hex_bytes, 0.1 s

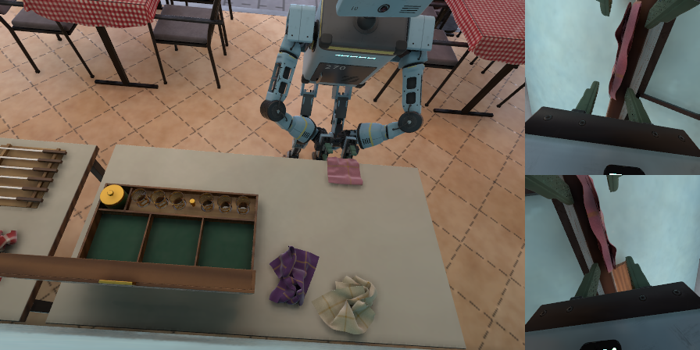R 368 1029 703, 2 -42 -91, 2 -91 42, 46. L 478 1033 698, -12 -42 -90, -2 91 -42, 47. Base. Camera 1022, 5 86 50, 100 -6 0

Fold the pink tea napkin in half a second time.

7FE80581580080080093F7FC7F4815800800800926800800800
